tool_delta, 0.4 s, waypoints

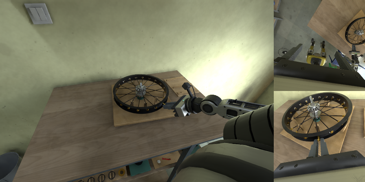R 150 440 425, -59 59 55, 68 0 73, 9. L -265 -1 163, 0 100 0, 77 0 63, 110. Base. Head -39 39. Camera 509, 0 63 78, 100 0 0

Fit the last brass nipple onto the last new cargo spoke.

R502504502500500500491 L500500500 B500500500 E501500
